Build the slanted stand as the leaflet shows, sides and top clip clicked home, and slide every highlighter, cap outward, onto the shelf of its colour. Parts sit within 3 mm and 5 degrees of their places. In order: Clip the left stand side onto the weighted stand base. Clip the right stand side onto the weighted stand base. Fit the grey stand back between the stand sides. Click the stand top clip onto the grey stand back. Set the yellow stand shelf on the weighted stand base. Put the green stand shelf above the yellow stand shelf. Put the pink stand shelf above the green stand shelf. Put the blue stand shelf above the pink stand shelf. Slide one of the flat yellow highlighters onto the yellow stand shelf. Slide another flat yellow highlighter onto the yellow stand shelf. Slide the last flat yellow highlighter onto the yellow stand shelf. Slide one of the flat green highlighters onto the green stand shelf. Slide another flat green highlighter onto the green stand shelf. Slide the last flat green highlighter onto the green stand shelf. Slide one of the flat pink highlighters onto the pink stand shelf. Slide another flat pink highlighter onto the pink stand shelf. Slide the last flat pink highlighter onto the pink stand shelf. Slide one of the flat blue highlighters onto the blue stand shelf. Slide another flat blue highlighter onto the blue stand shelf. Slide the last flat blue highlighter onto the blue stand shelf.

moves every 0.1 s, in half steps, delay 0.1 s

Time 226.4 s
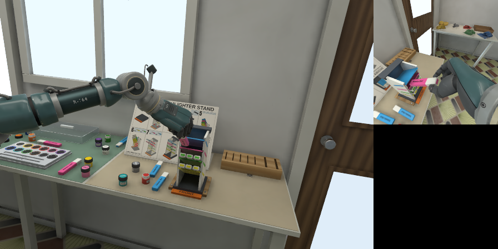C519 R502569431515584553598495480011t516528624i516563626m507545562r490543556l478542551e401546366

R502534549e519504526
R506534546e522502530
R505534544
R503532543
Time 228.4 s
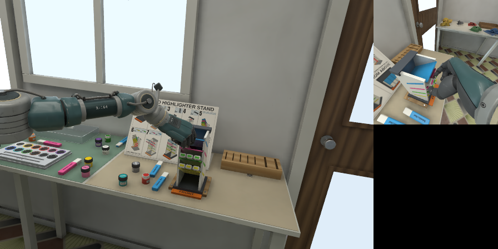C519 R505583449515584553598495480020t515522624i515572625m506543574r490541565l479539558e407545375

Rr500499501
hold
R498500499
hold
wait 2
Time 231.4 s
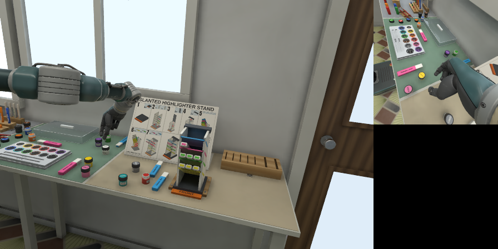C519 R417602490479592466439514578022t515522624i515573625m506543574r490540566l479539559e420533414

R416552522505440509500
R415554519507440510500
R418558516507442510500
R424560514509446510500
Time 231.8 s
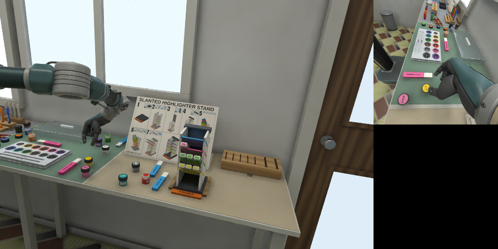C519 R399615494488592462410507543022t515522624i515573625m506543574r490540566l479539559e419535432

R439552508507456508500
R456538505506468507500
R476518500503484503500e493506525
R492504499502496501500e497496512
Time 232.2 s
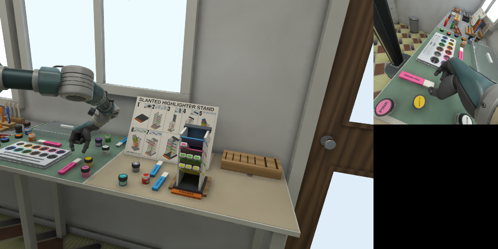C519 R390624495493592462402500519022t515522624i515573625m506543574r490540566l479539559e417538442

R498498499e499496502
hold
hold
hold
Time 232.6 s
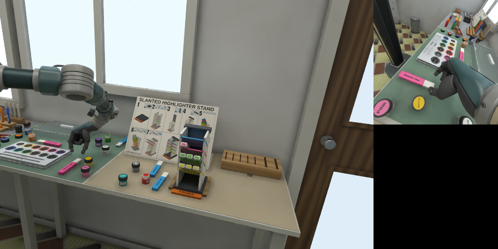C519 R390623496493593463402500520022t515522624i515573625m506543574r490540566l479539559e417538442

hold
hold
R499498497
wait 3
R499522497500498500500
R500544496
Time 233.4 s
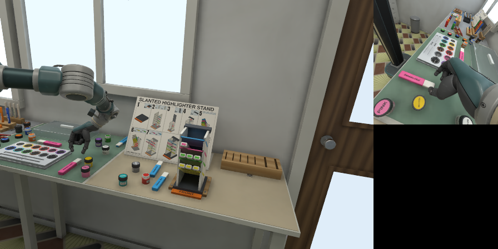C519 R390624495493593463402500520022t515522624i515573625m506543574r490540566l479539559e417538442

R499550497500498500500
R498542499e494534508
R498524499e497526503
Re498510504
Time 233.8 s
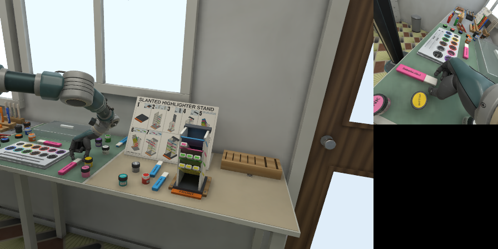C519 R390634495493593463402500518022t515522624i515573625m506543574r490540566l479539559e416544445

R498498499
Rt500503500i500499500
Rt500505500i500496500
hold
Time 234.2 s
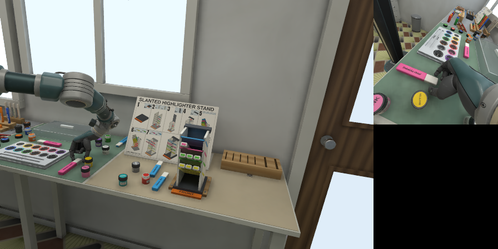C519 R390634495493593463402500518019t515524624i515572625m506543574r490540566l479539559e416544445

Rt500504500
Rt500504500i500496500
hold
Rt500503500i500496500
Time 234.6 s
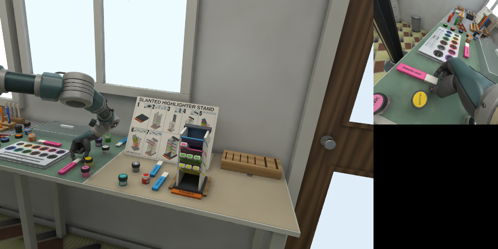C519 R390634495493593463402500518012t515528624i516568625m506543574r490540566l479539559e416544445

Rt500504500i500496500
Rt500502500i500498500
Rt501507498i501493498m500500498r500500498l500501499
Rt501513496i502487496m500500497r500500497l501500497
Rt501515495i502486495m500500497
Ri501485496m500500497r500500497l501501497
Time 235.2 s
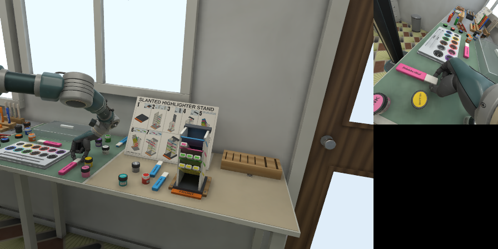C519 R391634495493593463402500518009t515531624i516565625m506543572r490540563l479539557e416544445

Rt501515496m500500497r500500497l501501498
Rm500500497l500500498
Rm500500497r500500497l500500498
hold
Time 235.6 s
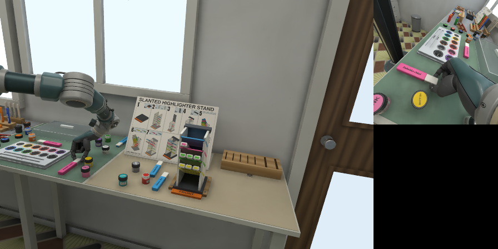C519 R390634495493593463402500518009t515531624i515565625m506543568r490540560l479540554e416544445

R496498498t502517494i503483494m500500497r500501497l500501498
R496490498t502520493i504481493m500500497l500501498
R496476498t502521493i504479493m500500497
R497454497m500501498r500501499l500501499
R502436495500502500500m500501498l500501499
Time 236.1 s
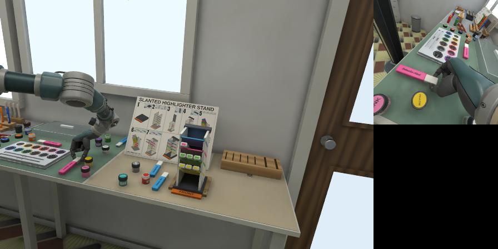C519 R390631495493593463402500518008t515531624i517565625m506543564r490541558l478541552e417542443

R521426483497514497500
R543428467492530494500m500501499r499501499e516468430
R569440450489546491500e515474413
R588454441488556488500e510484399
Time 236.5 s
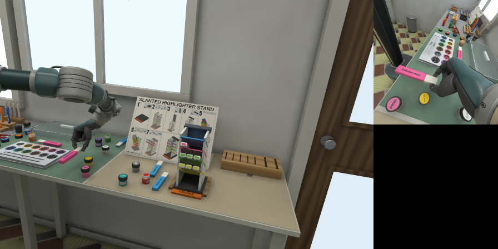C519 R397616491490592461406504533009t515531624i517565625m506545563r490542557l478542551e420536428

R598464437488562484500
R600470438488562482500
R600472438489560480500
R601470436490560478500
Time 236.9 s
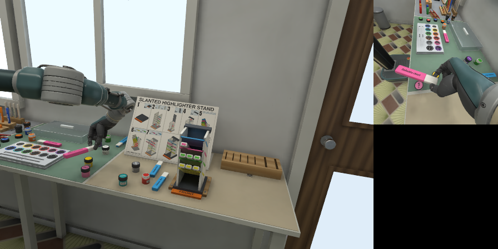C519 R419608477484590460431519570009t515531624i517565625m506545563r490542556l478542551e419536406

R601468436493560477500
R599468435493560477500
R597464434493560477500t504521493r500501499e480516443
R595460435493560477500
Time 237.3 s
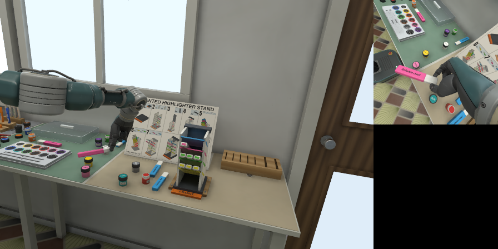C519 R441602464481591463473532591009t515531624i517565625m506545563r490542556l478542551e415538391

R591458433495560478500
R587456432496560479500
R583452432496560479500
R579452432496560479500
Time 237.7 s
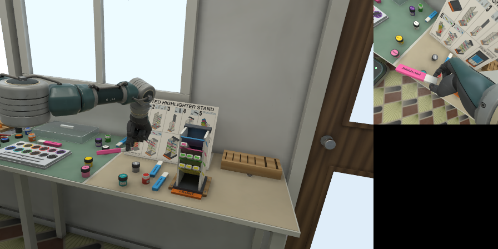C519 R462593450480593469522535591009t516531624i517565625m506545563r490543556l478542551e411539381

R574452432498562479500
R571452433500562480500e490502483
R566454435501562483500e492504488
R562456440501562483500e496500494
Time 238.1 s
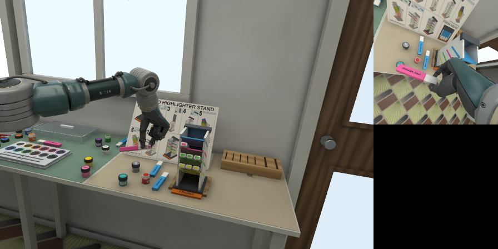C519 R477584437482596477560530574009t516531624i517565625m506545563r490543556l478542551e409539377

R558460443501562483500
R555462450503562484500
R553466456505562485500
R551468464503562484500
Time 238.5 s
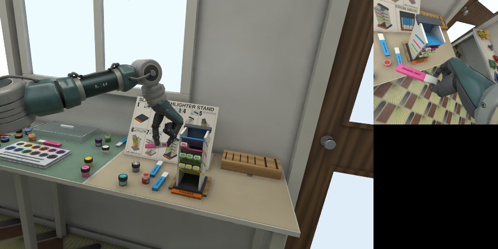C519 R490575425485598487591519538009t516531624i517565625m506545563r490543556l478542551e408539375

R551472475503562484500
R549478484503558484500
R539486496500548485500
R527492503499536487500
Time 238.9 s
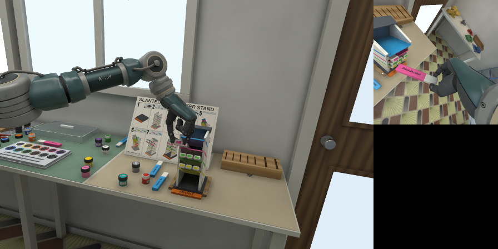C519 R504569418494600496599505490009t516531624i517565625m506545563r490543556l478542551e411536381

R515496507500520491500
hold
hold
R496498500500500500500
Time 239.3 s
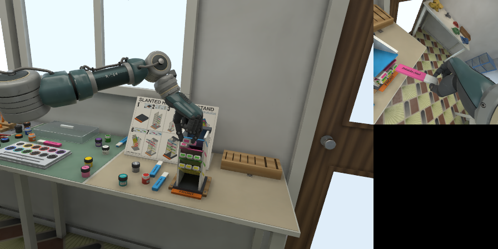C519 R507568419499600497597500477009t516531624i517565625m506545563r490543556l478542551e412535383

hold
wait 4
R495498502
hold
hold
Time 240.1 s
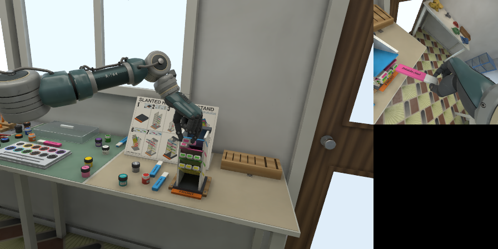C519 R507568420499600497597500477009t516531624i517565625m506545563r490543556l478542551e412535383

R498500499
hold
R498506510
R499516526499502497500
R502518540497502497500
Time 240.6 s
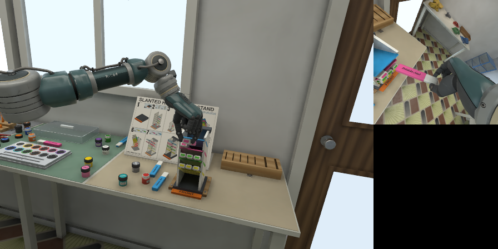C519 R507569421499600497597500477009t516531624i517565625m506545563r490543556l478542551e412535384

R506510546
R506502551
R505498553
R505504553
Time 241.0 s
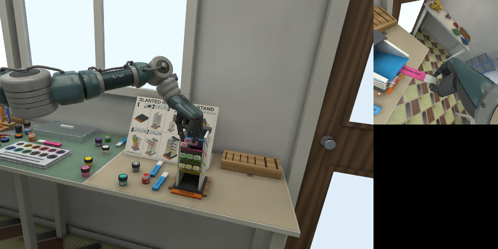C519 R509572431500600495597499476009t516531624i517565625m506545563r490543556l478542551e416534391

R507518549
R505530544
R502532540
R499530537501500498500
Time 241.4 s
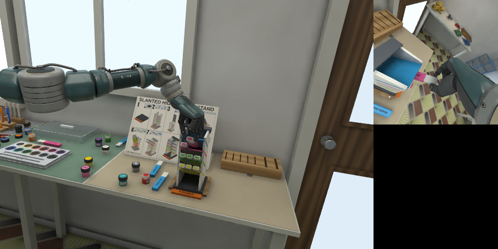C519 R510577441500600495597499476009t516531624i517565625m506545563r490543556l478542551e418534399

R499528532
R499522522t501511497i500489497
Rt499500500i500499500
R496500500t500499500i500501500
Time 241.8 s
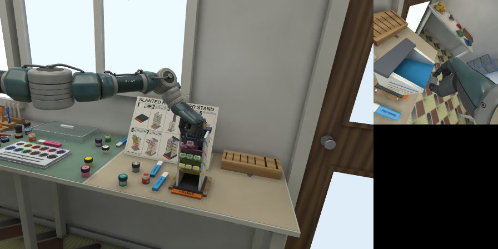C519 R511583448501600495597498476010t516531624i516565625m506545563r490543556l478542551e419534403

Rt500498500i501502500
Rt501498500i501502500
Rt500498500i500502500
Rt500495500i500504500m500499504r500499504l500499503
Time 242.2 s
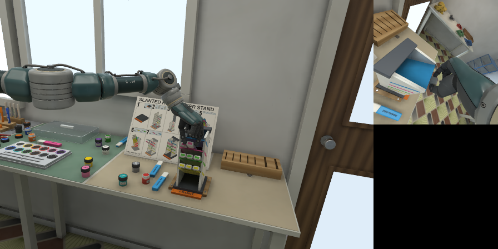C519 R511583448501600496597498476014t516528624i517568626m506545563r490543556l478542551e419534403

Ri499502500m500499506
Rt499496500r500498507l501498506
Ri499500500m500500506l500499503
Rm500500506r500500504l500500503
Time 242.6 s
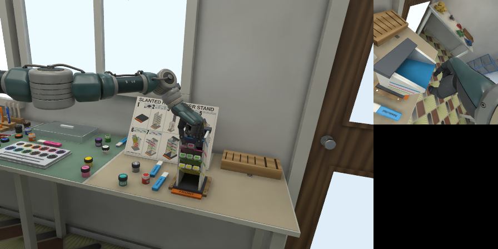C519 R511583448501600496597498476019t515523624i516570626m506544568r490541561l478540555e419534403

Rm500500502r500500502l500500502
Rm500500502r500500502
Rm500500502
Rm500500502r500500502l501500501
hold
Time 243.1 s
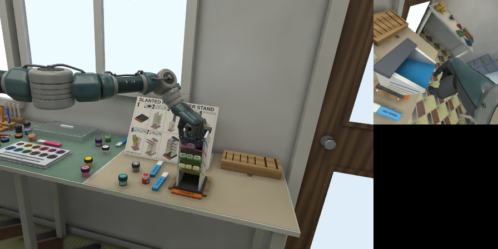C519 R511583448501600496597498476020t515523624i516571626m506544574r490541566l479540559e419534403

hold
R497496497l500499501
hold
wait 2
R485480474500496500500t500501500i499499500
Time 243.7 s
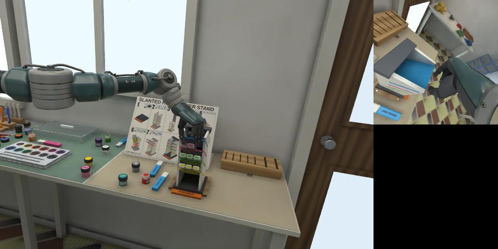C519 R511582447501600495597498476020t515523624i516571626m506544574r490541566l478539560e419534403

R473464453499488502500
R451460454499468502500
R431468473499448502500t500501500
R415482499497438501500
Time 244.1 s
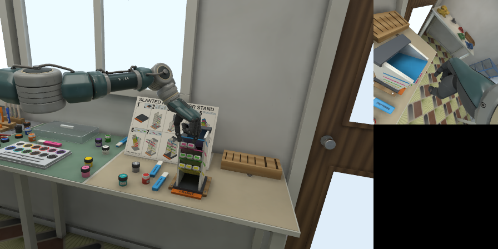C519 R504576440501600495600499493018t515524624i515570626m506544574r490541566l478539560e413534385

R410496521497436501500
R407508537497434503500
R405512545498434504500
R405516550498436504500e482536477
